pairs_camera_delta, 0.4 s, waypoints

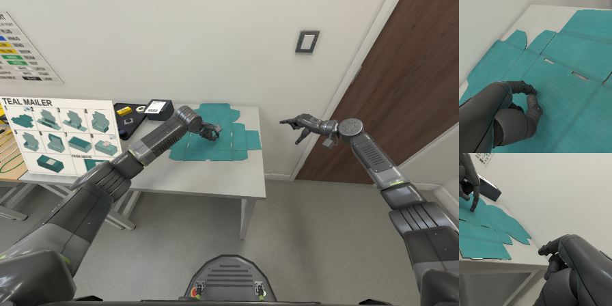R 272 -94 692, -37 29 88, -60 -80 1, 72, tips 15 -12 123, 15 106 124, 6 44 75, -10 40 67, -21 39 59. L -94 -47 733, -2 70 72, -35 67 -66, 0, tips 33 -78 95, 29 -110 121, 6 -40 64, -10 -38 59, -22 -37 55. Base. Camera 1384, 0 -67 -75

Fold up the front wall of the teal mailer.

R: position x=+0 y=+0 z=+0 grip=-1 thumb thumb_x=+0 thumb_y=+0 thumb_z=+0 index index_x=+0 index_y=+0 index_z=+0 middle middle_x=+0 middle_y=+0 middle_z=+0 ring ring_x=+0 ring_y=+0 ring_z=+0 little little_x=+0 little_y=+0 little_z=+0 | L: position x=+1 y=+3 z=+5 thumb thumb_x=+0 thumb_y=+0 thumb_z=+0 index index_x=+0 index_y=-1 index_z=+0 middle middle_x=+0 middle_y=+0 middle_z=+0 ring ring_x=+0 ring_y=+0 ring_z=+0 little little_x=+0 little_y=+0 little_z=+0 | base forward=+0 left=+0 turn_left=+0.0
